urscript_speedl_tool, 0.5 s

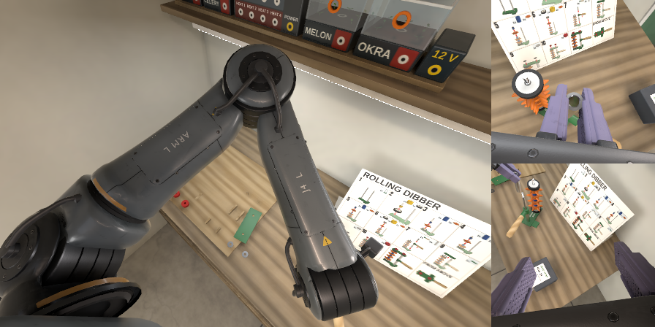R 535 285 -210, -9 69 72, 85 -32 42, 94. L 261 532 98, 67 71 23, 32 0 -95, 17. Base. Camera 838, 0 79 61, 100 0 0

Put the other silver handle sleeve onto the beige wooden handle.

speedl(in_tool([0.000, 0.000, 0.000, 0.00, 0.00, 0.00]), a=5) # right
rq_move(0) # right
speedl(in_tool([0.012, 0.005, 0.019, 0.00, 0.00, 0.00]), a=5) # left
rq_move(235) # left
set_base([0.000, 0.000, 0.000])
